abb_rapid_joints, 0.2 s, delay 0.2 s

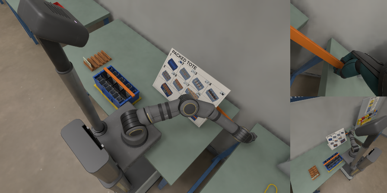R joints 25 70 -42 62 86 31 -69, 519 -448 24, 2 -13 -99, 87 -49 8, 0, tips 12 38 103, 17 44 105, 4 42 104. Torso joints 587. Base. Camera -130 -279 1031, 36 38 -85, 73 -68 0
MoveAbsJ [25.1,70.3,-42.1,61.7,85.6,31.4,-68.5], vmax, fine, tool0;
g_MoveTo 0.0;
Set_thumb [11.8,38.2,102.7];
Set_index [17.1,44.1,104.8];
Set_middle [3.5,42.0,104.1];
Set_torso [586.9];
Set_base [0.0,0.0,0.0];

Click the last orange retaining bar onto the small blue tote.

MoveAbsJ [26.5,70.6,-42.1,61.0,85.6,31.7,-68.5], vmax, fine, tool0;
Set_thumb [13.6,43.7,100.6];
Set_index [16.8,38.7,102.7];
Set_middle [3.8,40.3,103.8];
Set_base [0.1,0.0,0.0];
